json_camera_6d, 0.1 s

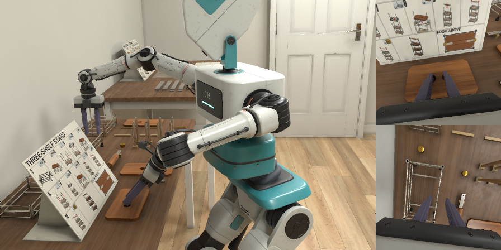R -442 28 1943, 4 95 31, 99 -1 -11, 44. L -211 263 1494, -61 73 31, 11 -31 94, 33. Base. Camera 729, -4 -95 -31
{"right": {"position": [-0.442, 0.028, 1.943], "rotation": [0.104, -0.310, 0.945, 0.994, -0.006, -0.112], "gripper": 0.044}, "left": {"position": [-0.211, 0.263, 1.494], "rotation": [-0.782, -0.613, -0.113, 0.108, -0.311, 0.944], "gripper": 0.033}, "base": [0.000, 0.000, 0.000]}

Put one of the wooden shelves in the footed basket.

{"right": {"position": [-0.442, 0.028, 1.943], "rotation": [0.102, -0.311, 0.945, 0.994, -0.006, -0.109], "gripper": 0.044}, "left": {"position": [-0.211, 0.266, 1.494], "rotation": [-0.784, -0.611, -0.112, 0.108, -0.311, 0.944], "gripper": 0.033}, "base": [0.000, 0.000, 0.000]}
